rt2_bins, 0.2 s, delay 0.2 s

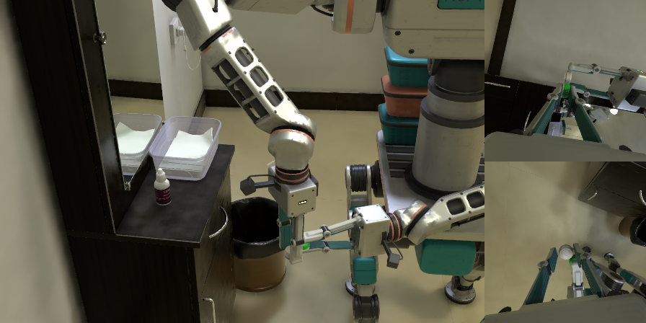R 423 -378 40, 0 0 -100, -88 -47 0, 39. L 386 -350 23, 34 -94 0, 0 0 100, 14. Camera 1382 -346 864, -84 -11 -54, -11 99 -3

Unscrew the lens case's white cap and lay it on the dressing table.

0 128 128 128 128 128 129 204 128 128 128 128 128 128 255
